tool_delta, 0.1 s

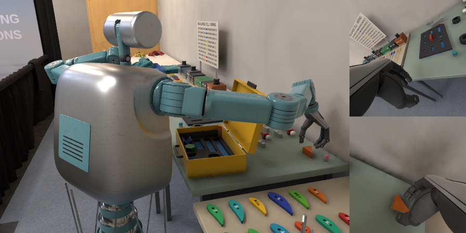R 508 495 1058, -27 96 4, 95 27 -12, 43, tips 15 18 125, 22 76 126, 4 75 125. L -213 364 1469, 0 100 0, -66 0 -75, 36, tips 15 -21 124, 21 -72 125, 4 -72 125. Base. Camera 1347, -1 33 95, 100 5 0

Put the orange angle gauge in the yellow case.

R499503511500499501489t500506500i500494500m500495500 L500500500500500500501t500500500m500500500 B500500500
